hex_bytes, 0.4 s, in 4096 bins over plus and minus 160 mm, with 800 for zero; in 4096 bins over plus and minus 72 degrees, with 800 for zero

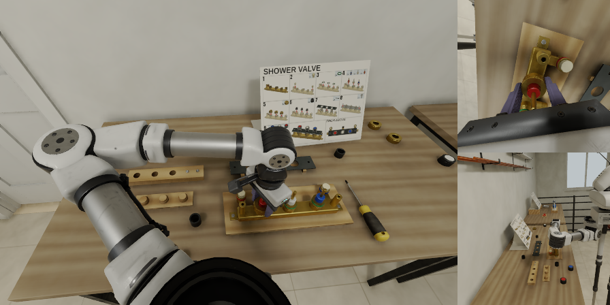R 92 495 267, 0 100 0, -55 0 84, 45. Base. Head -6 47. Camera 565, 0 73 68, 100 0 0

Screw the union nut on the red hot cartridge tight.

8008008007FF7FF8095D7800800800800800
